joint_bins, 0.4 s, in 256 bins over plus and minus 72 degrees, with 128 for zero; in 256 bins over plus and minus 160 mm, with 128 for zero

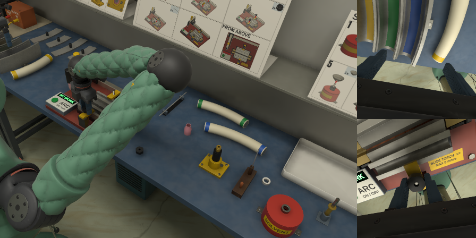R joints 138 22 -117 129 -56 61 93, 485 36 99, -1 0 -100, -10 -100 0, 30. L joints -54 86 81 114 99 -116 22, 507 651 167, 0 0 -100, 0 -100 0, 110. Torso joints 473. Camera -112 -808 992, 62 40 -68, 60 -79 8

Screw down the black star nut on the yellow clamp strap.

143 120 114 128 143 114 197 0 128 128 128 128 128 128 128 255 128
